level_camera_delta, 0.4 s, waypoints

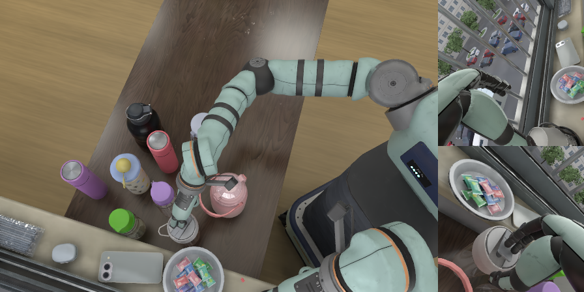R -84 861 158, 3 100 5, -56 6 -83, 38, tips 13 14 104, 18 65 105, 3 65 105. L 103 610 -9, 0 100 0, 88 0 47, 81, tips 13 10 103, 18 -89 104, 3 -90 105. Camera 1852, -1 93 36, 100 1 0

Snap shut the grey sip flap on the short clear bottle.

R503516504501500498499t500500500i500500500m500500500 L500500500500500500500
